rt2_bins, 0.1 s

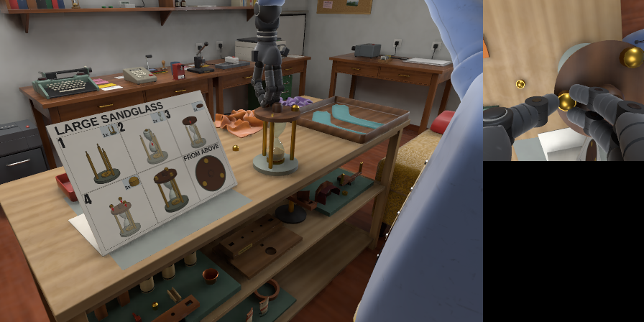R 689 -197 216, 0 0 -100, -96 27 0, 10, tips 0 -17 176, 15 16 178, -15 16 177. Base. Camera 24 578 493, 63 -64 -44, -71 -70 -1

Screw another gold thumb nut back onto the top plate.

0 128 128 128 128 128 101 255 128 128 128 128 128 128 128 128 128 128 128 128
